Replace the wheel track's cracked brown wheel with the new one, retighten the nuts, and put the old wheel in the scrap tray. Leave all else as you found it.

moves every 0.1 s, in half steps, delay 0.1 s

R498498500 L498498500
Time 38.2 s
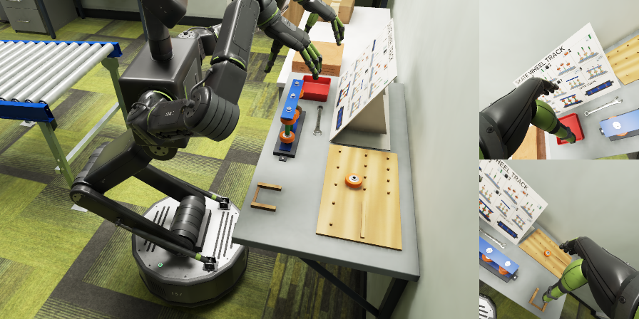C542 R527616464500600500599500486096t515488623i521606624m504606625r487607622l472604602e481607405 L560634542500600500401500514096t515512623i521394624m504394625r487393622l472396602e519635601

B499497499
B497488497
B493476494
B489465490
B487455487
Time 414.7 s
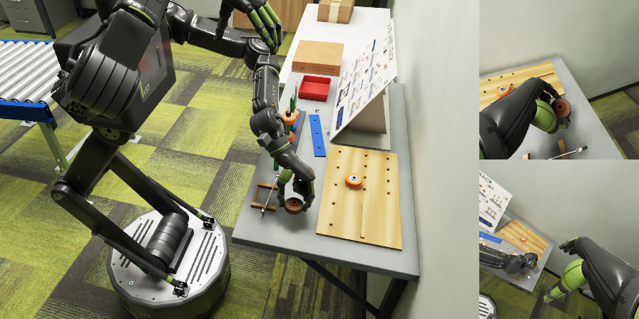C542 R500580428500600500596500473096t515488623i521606624m504606625r487607622l472604602e446570376 L528686412486587452404500527028t515483625i515426625m507455562r490458556l478458551e510632519

L501540506
L499532506
L499522504
L500512502
L500504502
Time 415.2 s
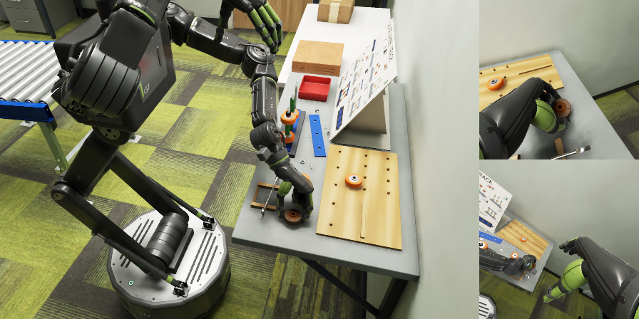C542 R500580428500600500596500473096t515488623i521606624m504606625r487607622l472604602e446570376 L529695412487587452404500527028t515483625i515426625m507455562r490458556l478458551e508637518

hold
hold
hold
hold
L499498506
hold
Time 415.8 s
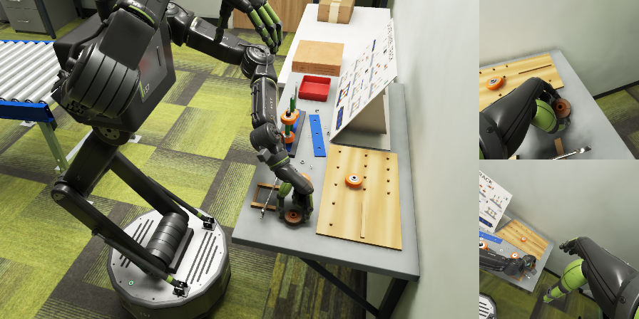C542 R500580428500600500596500473096t515488623i521606624m504606625r487607622l472604602e446570376 L529696412487587452404500527028t515483625i515426625m507455562r490458556l478458551e508638517

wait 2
Lt500495499i500504499
Lt499500500i500501500
Lt500502500i500498500
Lt500504500i500496500
Lt500509500i500490500m500501503r500501502l500501501
Li500491500m500502507r501503503l500500503
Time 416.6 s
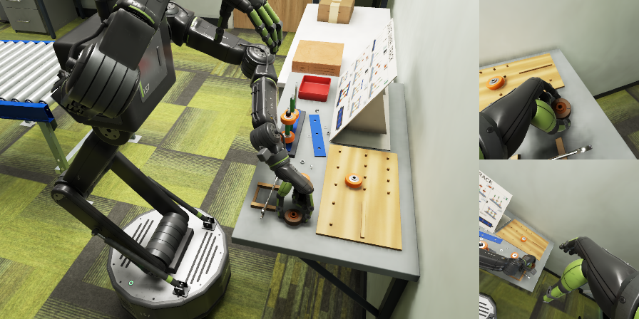C542 R500580428500600500596500473096t515488623i521606624m504606625r487607622l472604602e446570376 L529696413487587452404500527032t515486625i515422625m507455562r490458556l478458551e508638518

L498498502t500505500m500502507r500501506l500501503
Lt500501500m500501507r500500504l501502506
Lm500499505r500501503
Lt500499500r500500502l500500503
L499486504m500499502r500500502l500500502
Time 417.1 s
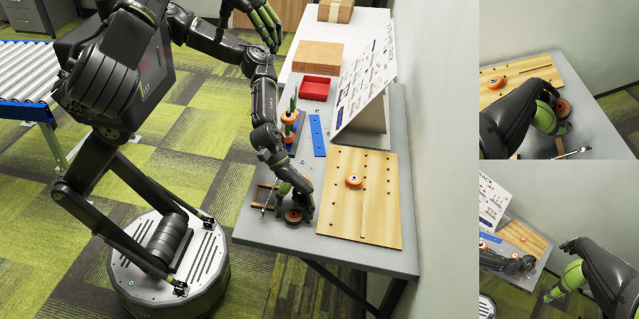C542 R500580428500600500596500473096t515488623i521606624m504606625r487607622l472604602e446570376 L529696413487587452404500527042t515492625i515415625m507457573r490460562l479461558e508638518

L499462504r500500502
L499444504r500500502e513466504
L497440504r500500502e513460504
L497454504
L500476502
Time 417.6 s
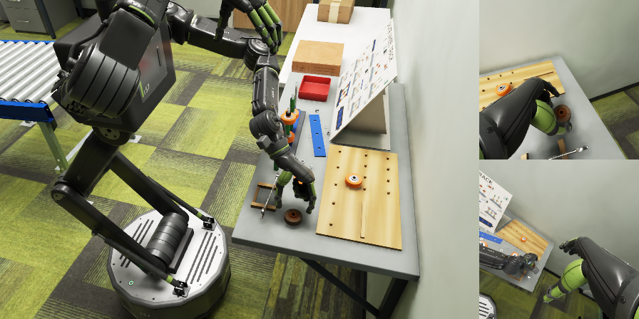C542 R500580428500600500596500473096t515488623i521606624m504606625r487607622l472604602e446570376 L529685413487587452404500526041t515492625i515415625m507456574r490460565l478461559e510632519

hold
hold
hold
Lt500501500i500499500m500500501
Lt500505500i502494501m499499512
Lt500512500i505487501m498486535
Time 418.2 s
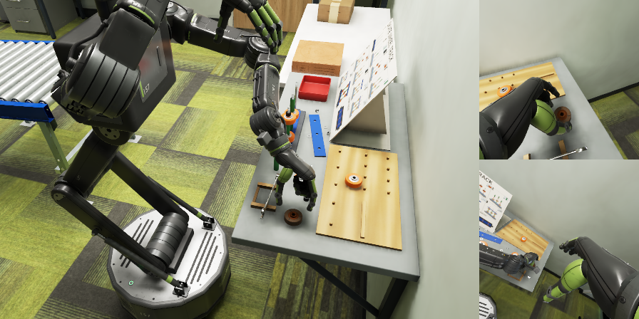C542 R500580428500600500596500473096t515488623i521606624m504606625r487607622l472604602e446570376 L529684413487587452404500527042t515492625i515414625m507456575r490460566l478461559e510630519

Lt500517499i506483499m499463546
Lt500515498i506489499m501443536
Li504493498m502453516
Lt500504499m501472502
hold
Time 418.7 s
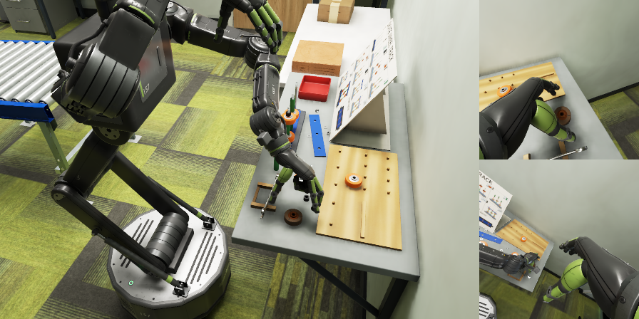C542 R500580428500600500596500473096t515488623i521606624m504606625r487607622l472604602e446570376 L529684413487587452404500527096t515511623i523397625m506400626r490460566l478461559e510631519

Lm500496500
L499494504t500492502i501502500m500506501
L518476515506500499500t500483502i501509500m500513501
L540458527513500496500t500484501m500512500
L562466541519500493500t500489500m500511500
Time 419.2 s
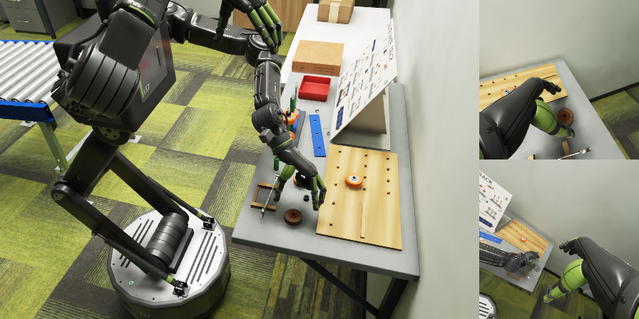C542 R500580428500600500596500473096t515488623i521606624m504606625r487607622l472604602e446570376 L532681415487588455404500526081t515501625i524406627m506404626r490460566l478461559e511629520

L576486553526500492500t500498500i500506499m500504500
L582496558528500492500t500497500i500503500m500505500e506468503
L582496558528500492500i500503500m500504500e504468499
L582494556528500492500t500497500i499500500m500502499
L584496556528500492500t500485499i499507500m500507499r500499498l501500499
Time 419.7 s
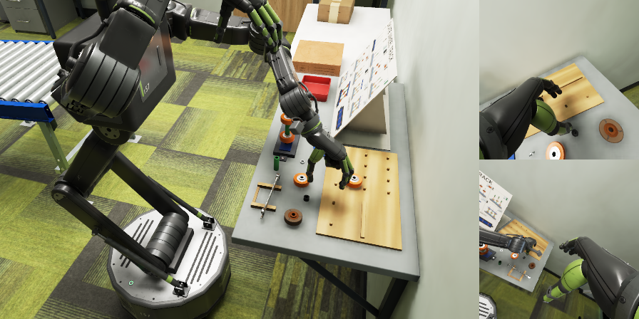C542 R500580428500600500596500473096t515488623i521606624m504606625r487607622l472604602e446570376 L553678430494597477404500527066t515493625i524412626m506413626r490460566l478461559e513619522

L584494554528500492500t500498500i500501500m500502500r500499500l501500500
L580498554526500492500t500503500i500501500m500499501r500500501
L560508540519500493500m500497500l500500501
L537520524513500494500
L516516513
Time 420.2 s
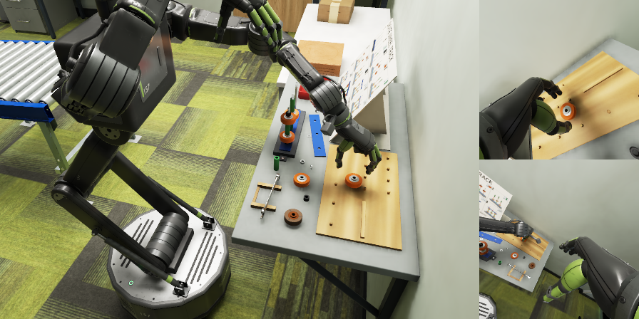C542 R500580428500600500596500473096t515488623i521606624m504606625r487607622l472604602e446570376 L573680443499600498404499527063t515492625i523414626m506414625r490460566l479461560e512617517

hold
hold
L498498502500500500500
hold
hold
hold
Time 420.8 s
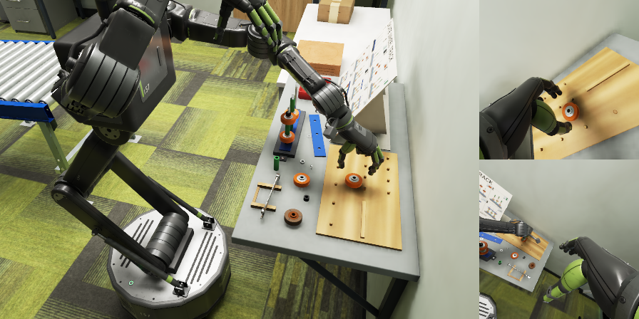C542 R500580428500600500596500473096t515488623i521606624m504606625r487607622l472604602e446570376 L575681443500600500404500527064t515492625i523414626m506414625r490460566l479461560e512619516

hold
hold
L496498501
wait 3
L501516504
L501536506
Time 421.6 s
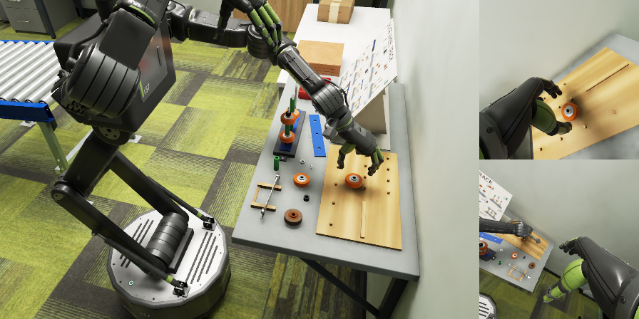C542 R500580428500600500596500473096t515488623i521606624m504606625r487607622l472604602e446570376 L574681443500600500404500527064t515492625i523414626m506414625r490460566l479461560e512619516

L499542506
L499536506
L500532502e492514489
L498528502
L498514502
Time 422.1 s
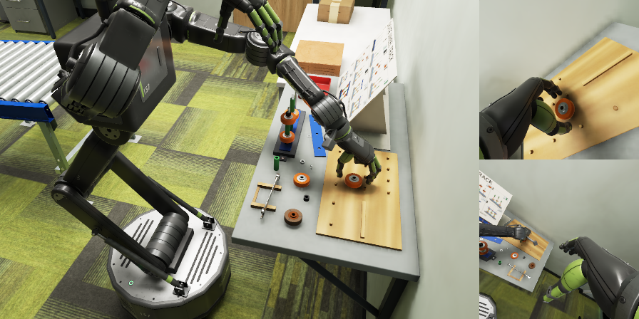C542 R500580428500600500596500473096t515488623i521606624m504606625r487607622l472604602e446570376 L575692444500600500404500527064t515492625i523414626m506414625r490460566l479461560e510624514

hold
hold
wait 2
Lt500496500i500503500m500505501
Lm500505501
Lt500496500i500503500m500505500
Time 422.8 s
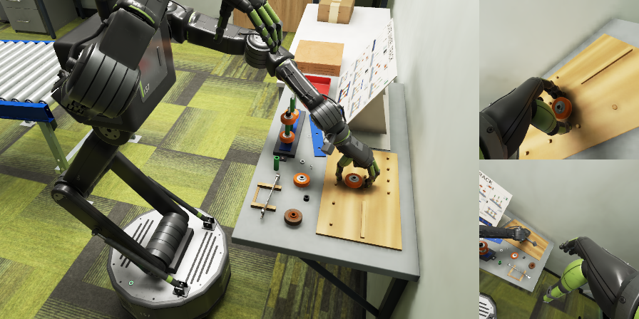C542 R500580428500600500596500473096t515488623i521606624m504606625r487607622l472604602e446570376 L575694444500600500404500527060t515491625i523415626m506416626r490460566l479461560e510625513

Lt500496500i500504500m500506500
L498498502t500496500m500506500
Li501504500m500505500
Lt500496500i501505500m500506500
Lt500496500m500506500
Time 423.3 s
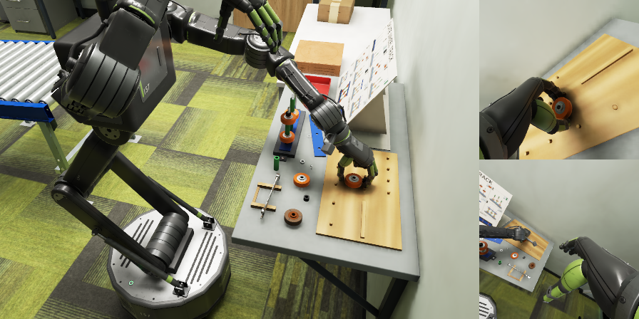C542 R500580428500600500596500473096t515488623i521606624m504606625r487607622l472604602e446570376 L575694444500600500404500527048t515485625i524420626m506424626r490460566l479461560e510625513

Lt500496500i500505500m500506500
Lt500501499i500506499m500500499
Li500506500
Li500506500
Lt500496500i500500499m500502500
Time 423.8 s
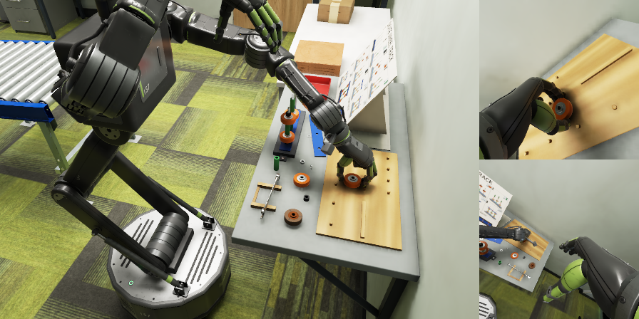C542 R500580428500600500596500473096t515488623i521606624m504606625r487607622l472604602e446570376 L575694444500600500404500527044t515486624i524428626m506426625r490460566l479461560e510625513

Lt500491499i500501499m500504499r500500498l500500498
Lt500489499m500505499r500500497
Li499503500r500500497l501500497
Lr500500497
L498488502t501492500i499504500r500500497l501499497
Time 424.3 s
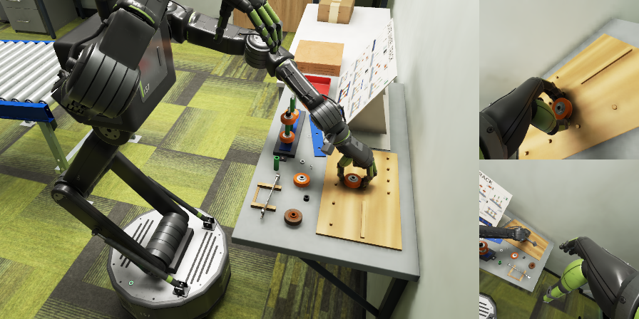C542 R500580428500600500596500473096t515488623i521606624m504606625r487607622l472604602e446570376 L575694444500600500404500527042t515484624i524427625m506427625r490460563l479461557e510625513

L498470502m500505499r500500497
L495446507
L489428518t500492499r500500497l500500498
L483418528t500494499i500502499m500503499r500499498
L480414533l500499498e516448549
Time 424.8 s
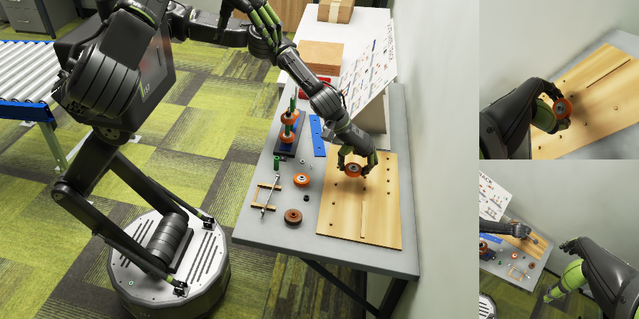C542 R500580428500600500596500473096t515488623i521606624m504606625r487607622l472604602e446570376 L573682446500600500404500527042t516484625i523428626m506427625r490460559l479460554e512620518

L478412533t500493499i500503499m500504499r500498499e510444548
L477410531t500492499e505446545
L476408535r499499499e503446545
L474416546r499499499
L470434562m500505499l500500499
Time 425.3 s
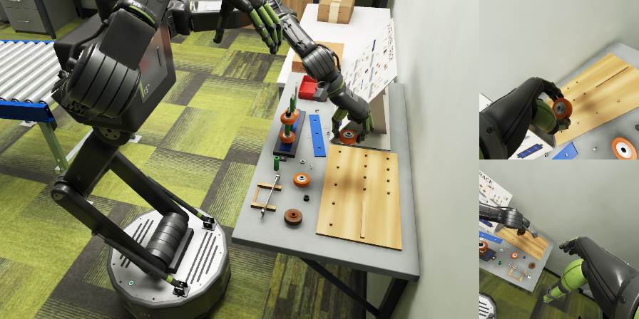C542 R500580428500600500596500473096t515488623i521606624m504606625r487607622l472604602e446571376 L568659455500600500404500527042t516484624i524427625m506427625r490458558l479459552e515605532

L465466579r500499499
L463486589
L463494591
L461498591e479494590
L459498589e474494587
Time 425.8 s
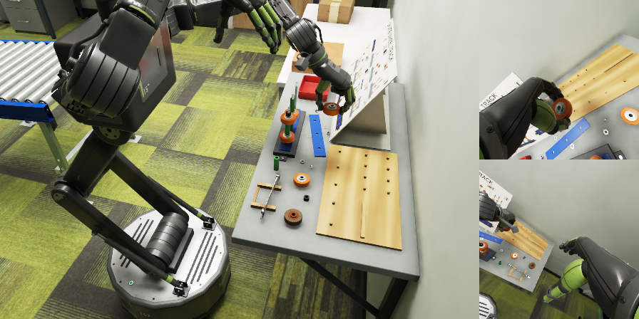C542 R500580428500600500596500473096t515488623i521606624m504606625r487607622l472604602e446571376 L559652476501600500404501527042t516484624i524427625m506427626r490457557l478459551e513600555

L459498587e467498588
L461500587
L461500589
L461498591
L461500591
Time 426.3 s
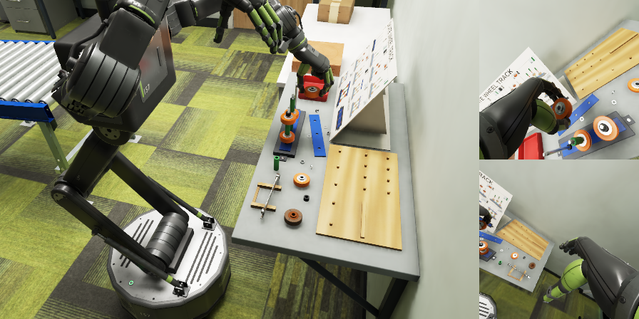C542 R500580428500600500596500473096t515488623i521606624m504606625r487607622l472604602e446571376 L548652500500600500404500527042t516484624i524427625m506427626r490457557l478459551e503600578

L461500591
L468502582
L479506565
L490510547
L501510533
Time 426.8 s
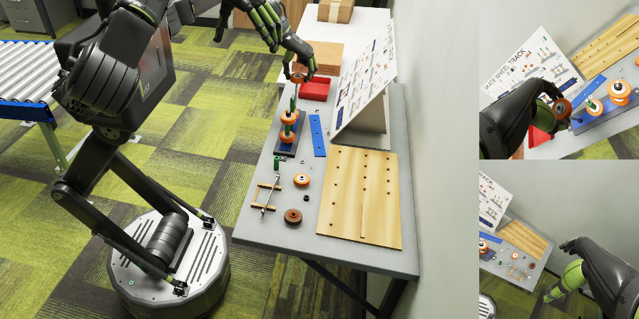C542 R500580429500600500596500473096t515488623i521606624m504606625r487607622l472604602e446571376 L541654521500600500404500527042t516484624i524428625m506427626r490457557l478459551e487604598

L503508519
hold
hold
hold
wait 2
L498498500
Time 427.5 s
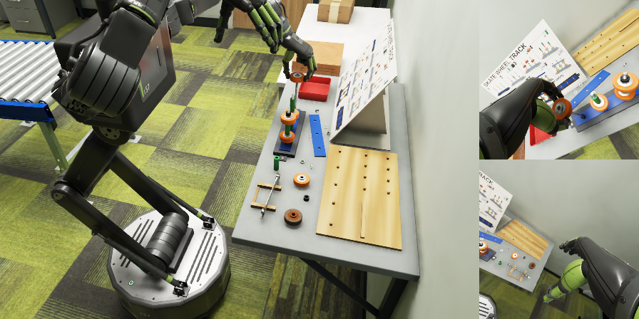C542 R500580428500600500596500473096t515488623i521606624m504606625r487607622l472604602e446571376 L541655525500600500404500527042t516484624i524428625m506427626r490457557l478459551e484606601

hold
L498498498
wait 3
L496498499t499492499m500505498
L496500501
L495502503
L498502502
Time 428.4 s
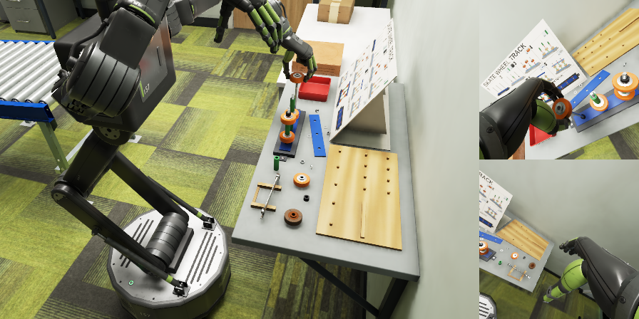C542 R500580428500600500596500473096t515488623i521606624m504606625r487607622l472604602e446571376 L541656525500600500404500527042t515484624i524428625m506427625r490457557l478459551e484606601

Le500492500
L500500498
hold
hold
L496496501
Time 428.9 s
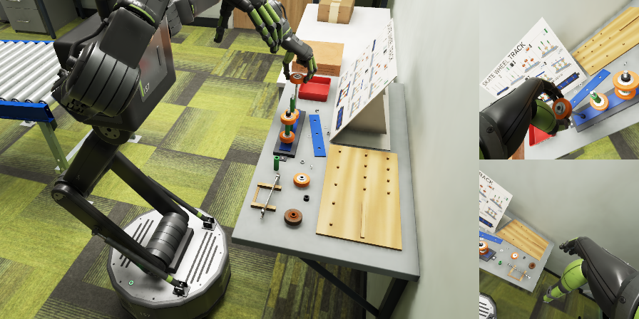C542 R500580428500600500596500473096t515488623i521606624m504606625r487607622l472604602e446571376 L541657525500600500404500527042t515484624i524428625m506427625r490457557l478459551e484605601

L494496501
L494498499
L497498495
L499498496
L501498496
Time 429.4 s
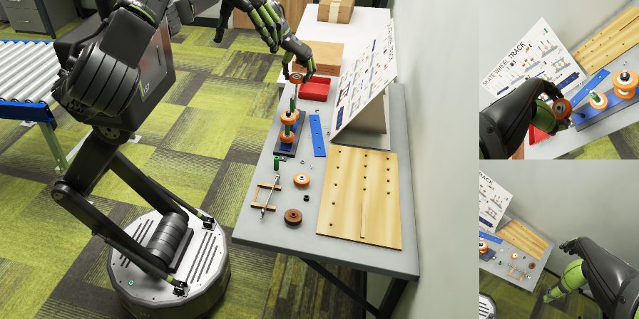C542 R500580428500600500596500473096t515488623i521606624m504606625r487607622l472604602e446571376 L541657525500600500404500527042t515484624i524428625m506427625r490457557l478459551e484605601

hold
L498498500
L498500502
hold
L498502500
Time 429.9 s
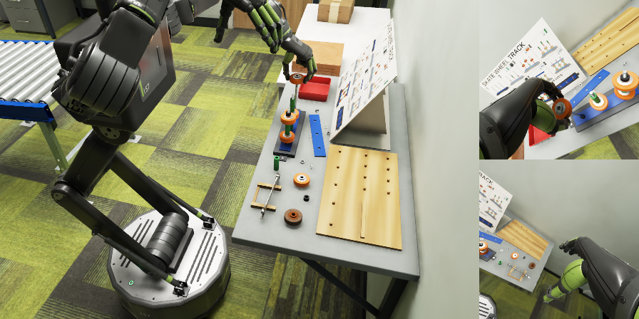C542 R500580428500600500596500473096t515488623i521606624m504606625r487607622l472604602e446571376 L541657525500600500404500527042t515484624i524428625m506428625r490457557l478459551e484605601

L498498500
hold
hold
hold
hold
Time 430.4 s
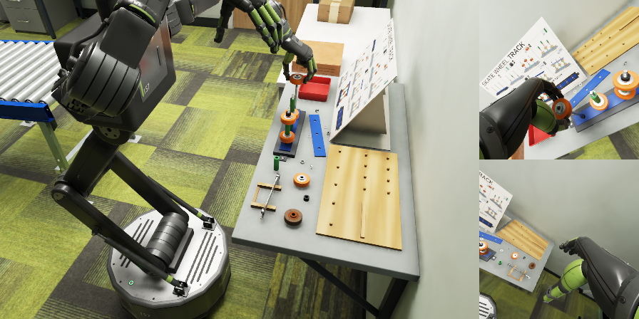C542 R500580428500600500596500473096t515488623i521606624m504606625r487607622l472604602e446571376 L541657525500600500404500527042t515484624i524428625m506427625r490457557l478459551e484605601

Lt501492499
L496494497
L496488497
L498486500
L498490500
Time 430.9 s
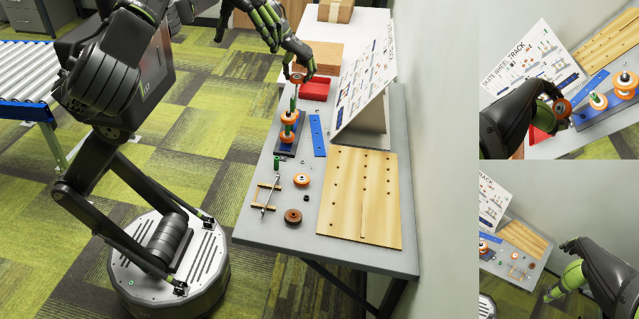C542 R500580428500600500596500473096t515488623i521606624m504606625r487607622l472604602e446570376 L541656525500600500404500527042t515484624i524428625m506427625r490457557l478459551e484605601

hold
hold
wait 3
L498502500500500498500
L498504500
L496504499
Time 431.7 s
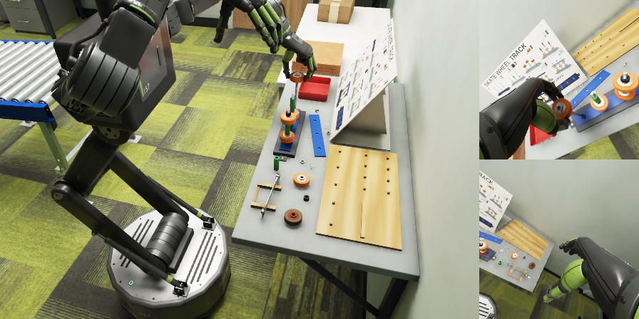C542 R500580428500600500596500473096t515488623i521606624m504606625r487607622l472604602e446571376 L541655525500600500404500527042t515484624i524428625m506427625r490457557l478459551e484605601

L498502500
L500500498
L502498498
L500498500
L496498501
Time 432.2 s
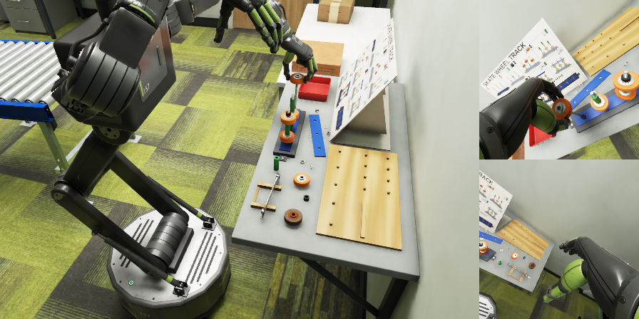C542 R500580428500600500596500473096t515488623i521606624m504606625r487607622l472604602e446571376 L542657525501600500404501527042t515484624i524428625m506427625r490457557l478459551e484605601

hold
L494498501
hold
L494498499
L494498497
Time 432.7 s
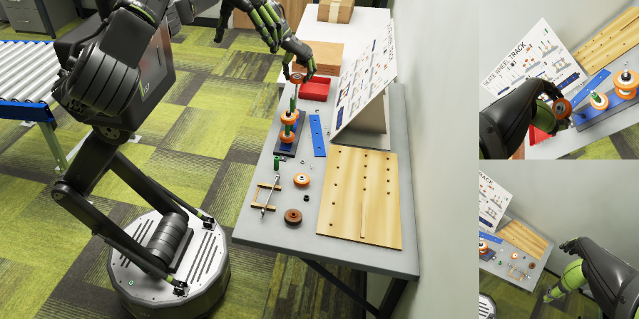C542 R500580428500600500596500473096t515488623i521606624m504606625r487607622l472604602e446570376 L541657525501600500404501527042t515484624i524428625m506427625r490457557l478459551e483606601

L497498495
hold
L499498496
hold
L500498498
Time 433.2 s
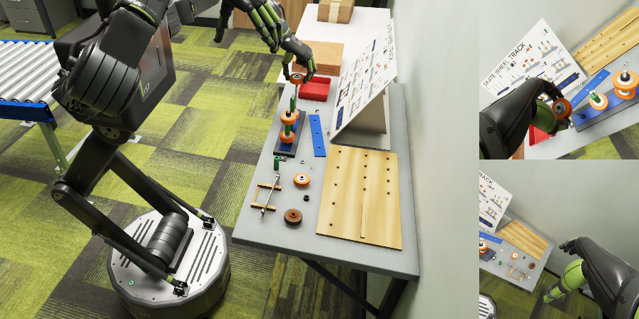C542 R500580428500600500596500473096t515488623i521606624m504606625r487607622l472604602e446570376 L541657525501600500404501527042t515484624i524428625m506427625r490457557l478459551e484606601

L498500502
hold
L496500501
L496500499
L498502498
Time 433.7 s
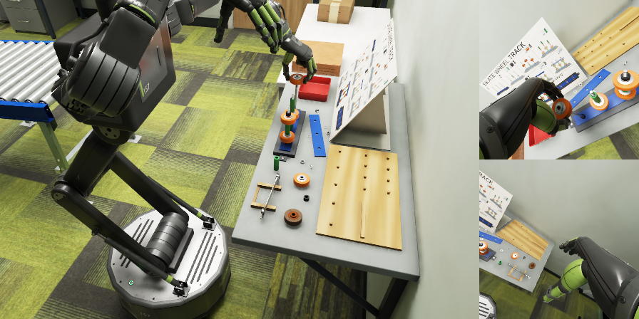C542 R500580428500600500596500473096t515488623i521606624m504606625r487607622l472604602e446571376 L541657525501600500404501527042t515484624i524427625m506427625r490457557l478459551e484606601

L498502498
L498502500
L498502500
L498504498
L498504498
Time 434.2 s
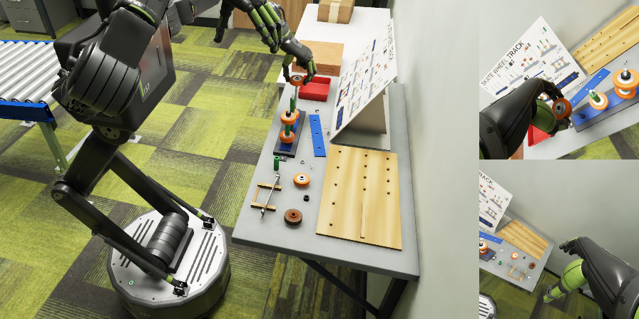C542 R500580428500600500596500473096t515488623i521606624m504606625r487607622l472604602e446570376 L541659525501600500404500527042t515484624i524428625m506427625r490457557l478459551e484606601

L498504500
hold
hold
hold
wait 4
L498510498
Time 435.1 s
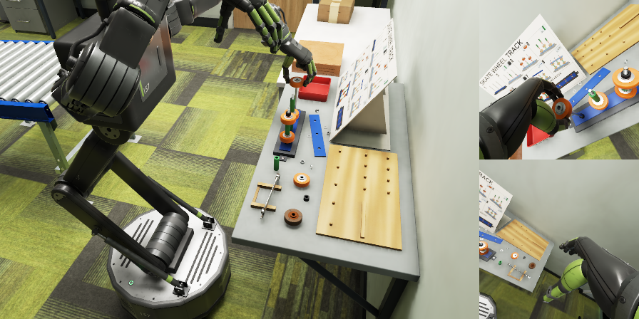C542 R500580428500600500596500473096t515488623i521606624m504606625r487607622l472604602e446571376 L541660525501600500404501527042t515484624i524428625m506427625r490457557l478459551e484607601

L498524498
L498530500493500503500t501493499
L498530502487500504500
L497532504479500505500m500504499l500500501
L497532504475500506500r500500501
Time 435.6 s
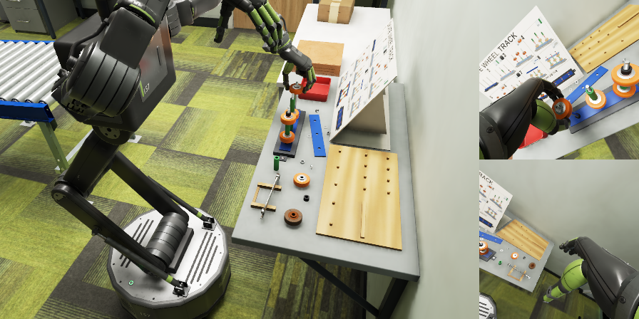C542 R500580428500600500596500473096t515488623i521606624m504606625r487607622l472604602e446571376 L542667525498600494404500527042t516484624i524428625m506427625r490457557l478459551e483609602

L497532504472500508500
L497532504470500507500
L499534504470500507500
L499534504472500508500
L499534504477500506500
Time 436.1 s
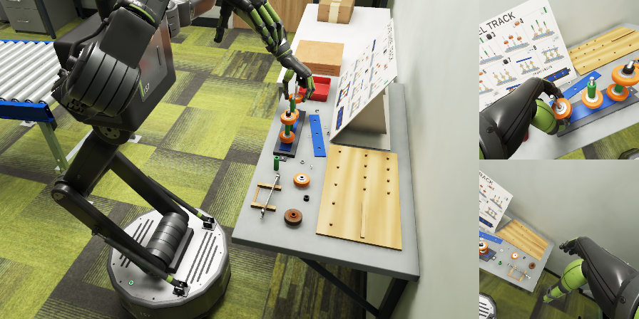C542 R500580429500600500596500473096t515488623i521606624m504606625r487607622l472604602e446571376 L542677526491594468404500527042t516484624i524428625m506427625r490457558l478459552e477612606

L499534504483500505500
L500534502489500502500
L498532500
L496526497
L496518497
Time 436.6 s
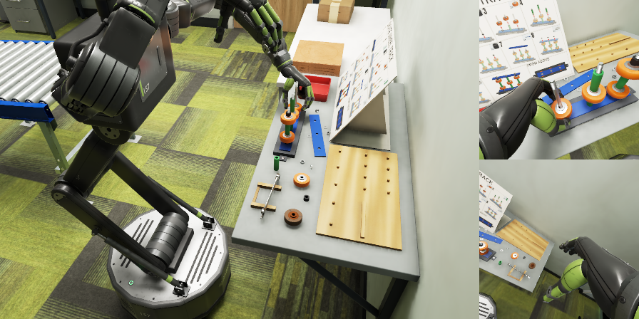C542 R500580428500600500596500473096t515488623i521606624m504606625r487607622l472604602e446571376 L542686526488590458404500527042t516484624i524428625m506427625r490457558l478459552e476615606

L496508497t499493500r500501500
hold
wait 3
L498498500t500497500i500501500m500502500
Lt501500500i500501500m500501500
Lt500502500i500498500m500498500
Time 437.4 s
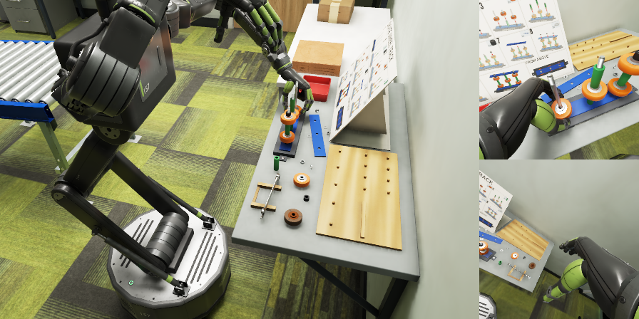C542 R500580428500600500596500473096t515488623i521606624m504606625r487607622l472604602e446571376 L542688526489590458404500527042t515484625i524427625m506427625r490458558l478459552e477616606

Lt500504500i500496500m500496500
Lt500510500i500487500m500488500r500500502l500500502
Lt500508500m500488500r500501505l500500503
Lt500504500m500492500r500500504l501502505
Lr500500503
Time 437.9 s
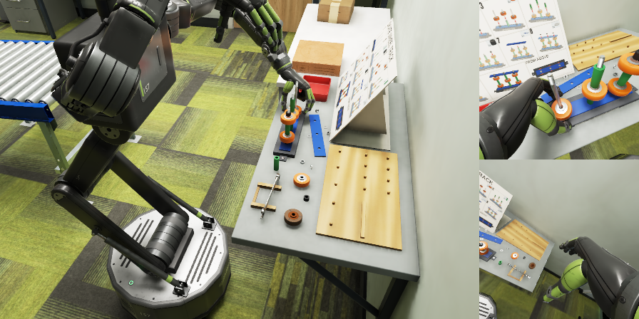C542 R500580428500600500596500473096t515488623i521606624m504606625r487607622l472604602e446571376 L541688526488590458404500527061t515493625i524416625m506417625r490459560l478459554e477616606

Lr500500502l500500502
Lr500500502l500500502
L496480497r500500502
L496448497
L494424499r500501501
